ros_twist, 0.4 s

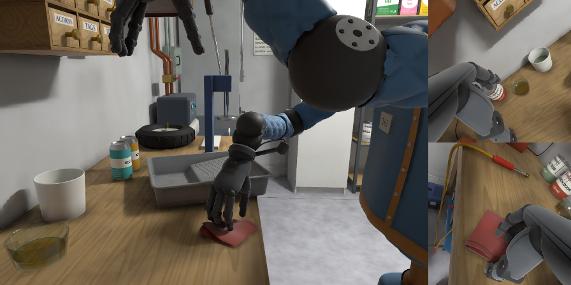R 462 -9 21, -4 -4 -100, 55 83 -6, 49, tips 17 15 123, 27 80 125, 6 80 125, -15 79 121. L 581 138 394, 0 0 -100, -100 0 0, 96, tips 17 13 122, 29 -106 123, 6 -107 125, -18 -107 121. Camera 460 645 365, 7 -97 -24, -100 -7 -1

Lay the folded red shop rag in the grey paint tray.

right_twist: {linear: {x: -0.045, y: 0.017, z: 0.001}, angular: {x: 0.01, y: -0.01, z: -0.93}}
right_gripper: {position: 0.049}
right_thumb: {thumb_x: 0.000, thumb_y: 0.000, thumb_z: 0.000}
right_index: {index_x: 0.000, index_y: 0.000, index_z: 0.000}
right_middle: {middle_x: 0.000, middle_y: -0.003, middle_z: 0.001}
right_ring: {ring_x: 0.000, ring_y: 0.000, ring_z: 0.000}
left_twist: {linear: {x: 0.000, y: 0.000, z: 0.000}, angular: {x: 0.00, y: 0.00, z: 0.00}}
left_gripper: {position: 0.096}
left_thumb: {thumb_x: 0.000, thumb_y: 0.000, thumb_z: 0.000}
left_index: {index_x: 0.000, index_y: 0.000, index_z: 0.000}
left_middle: {middle_x: 0.000, middle_y: 0.000, middle_z: 0.000}
left_ring: {ring_x: 0.000, ring_y: 0.000, ring_z: 0.000}
